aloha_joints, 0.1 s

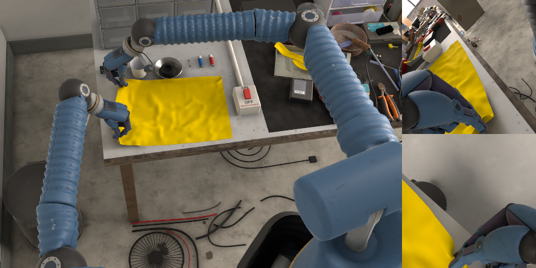R joints 94 47 -91 85 90 -51 -6, 884 -265 49, -3 -3 -100, 73 68 -4, 0, tips 15 29 145, 15 43 143, 6 35 78, -10 35 58. L joints 84 14 -75 72 108 -87 -76, 766 -103 48, 0 1 -100, 68 73 1, 0, tips 17 -35 143, 15 -50 142, 6 -37 68, -9 -36 58. Torso joints 235. Camera 142 472 1370, 27 -47 -84, -82 -57 5
[1.465, 0.239, -1.310, 1.264, 1.889, -1.524, -1.327, 0.00, 0.017, -0.035, 0.143, 0.015, -0.050, 0.142, 0.006, -0.037, 0.068, -0.009, -0.036, 0.058, 1.634, 0.815, -1.583, 1.478, 1.571, -0.887, -0.106, 0.00, 0.015, 0.029, 0.145, 0.015, 0.043, 0.143, 0.006, 0.035, 0.078, -0.010, 0.035, 0.058, 0.235]

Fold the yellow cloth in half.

[1.479, 0.240, -1.309, 1.308, 1.903, -1.508, -1.285, 0.00, 0.019, -0.076, 0.134, 0.021, -0.017, 0.121, 0.006, -0.037, 0.066, -0.009, -0.035, 0.058, 1.648, 0.862, -1.578, 1.530, 1.578, -0.877, -0.102, 0.00, 0.018, 0.070, 0.137, 0.023, 0.008, 0.119, 0.006, 0.035, 0.075, -0.010, 0.035, 0.058, 0.235]
